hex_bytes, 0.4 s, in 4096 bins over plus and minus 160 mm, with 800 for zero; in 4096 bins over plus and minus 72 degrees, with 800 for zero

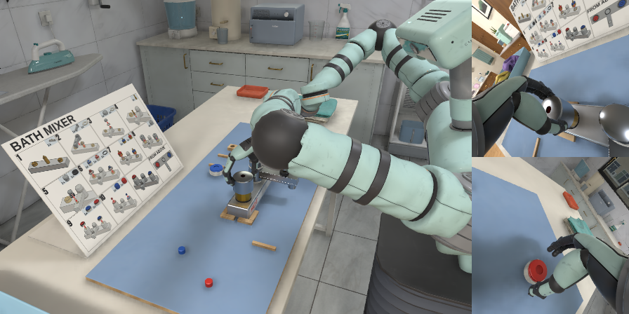R 192 530 1069, 0 100 0, -17 0 99, 65, tips 13 0 105, 20 78 105, 6 79 105. L 3 479 733, 0 100 0, 92 0 38, 43, tips 12 -12 105, 20 -66 105, 5 -69 105. Base. Camera 587, -1 50 87, 100 3 0

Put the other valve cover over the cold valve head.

8008008008008008003128008008008008008008008008007FC7FD86E800800800A5D800800800800800800800800800800800800
